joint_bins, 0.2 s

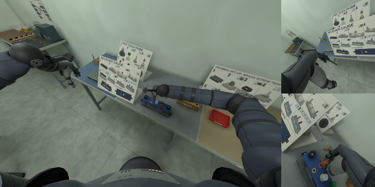R joints 68 35 -92 99 30 -65 81, 583 -106 111, 5 4 -100, 100 -1 5, 5, tips 15 36 124, 25 58 126, 6 54 125, -10 43 56, -22 42 51. L joints 79 75 -66 116 65 -78 50, 518 360 333, 0 0 -100, -99 -17 0, 73, tips 15 -3 125, 24 -91 126, 6 -91 126, -10 -40 66, -21 -39 59. Torso joints 822. Base. Head 0 50. Camera 127 0 679, 64 0 -77, 0 -100 0

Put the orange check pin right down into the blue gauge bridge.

126 127 127 126 126 130 129 0 128 128 128 128 128 128 128 127 128 128 128 128 128 128 128 128 128 128 128 128 128 128 195 128 128 128 128 128 128 128 128 128 128 128 128 128 128 128 128 128 128 128 128 128
